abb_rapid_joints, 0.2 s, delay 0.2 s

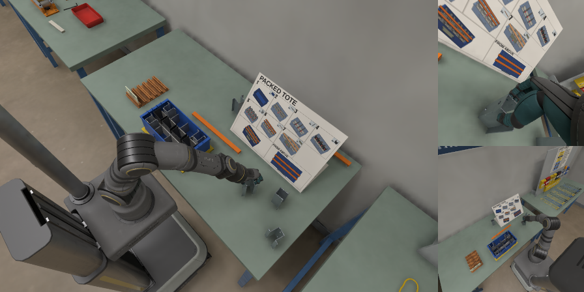R joints -118 -20 -148 125 -91 7 83, 436 -216 83, 0 0 -100, 87 -49 1, 29, tips 13 17 104, 17 58 105, 3 58 105. Torso joints 586. Base. Camera 61 -450 1031, 36 39 -85, 74 -67 0
MoveAbsJ [-117.7,-20.4,-147.8,125.0,-91.0,7.2,82.6], vmax, fine, tool0;
g_MoveTo 28.7;
Set_thumb [13.0,16.9,104.3];
Set_index [17.1,58.0,105.1];
Set_middle [3.0,58.4,105.2];
Set_torso [585.9];
Set_base [0.0,0.0,0.0];

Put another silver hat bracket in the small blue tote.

MoveAbsJ [-108.9,-19.0,-138.4,124.7,-71.7,9.5,62.5], vmax, fine, tool0;
g_MoveTo 13.9;
Set_thumb [14.1,37.1,99.4];
Set_index [16.8,45.4,101.4];
Set_middle [3.4,51.8,103.2];
Set_base [0.0,-0.2,0.0];
